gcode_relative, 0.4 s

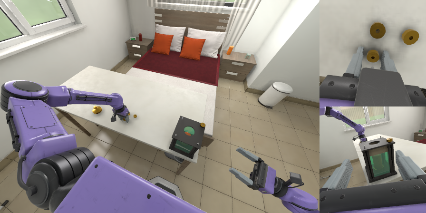R 356 -227 189, 28 96 4, 96 -28 0, 94. L 416 438 13, 1 0 -100, 3 -100 0, 40. Base. Camera 120 30 691, 58 25 -77, 39 -92 0

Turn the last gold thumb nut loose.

T2 G91 G1 X1.1 Y-8.3 Z49.1 A0.0 B-0.1 C-1.5 S40.4
